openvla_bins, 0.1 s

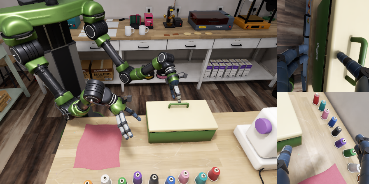R -20 152 736, 60 80 8, -30 32 -90, 126, tips 0 -75 145, 12 74 147, -12 74 146. L 224 34 951, 28 91 31, 5 31 -95, 59, tips 0 38 146, 12 -38 147, -12 -38 147. Camera 775, 0 -76 -65

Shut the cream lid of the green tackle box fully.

128 128 128 128 128 128 255 128 128 128 128 128 128 128 128 128 128 128 129 128 128 128 118 128 128 128 128 128 128 128 128 128
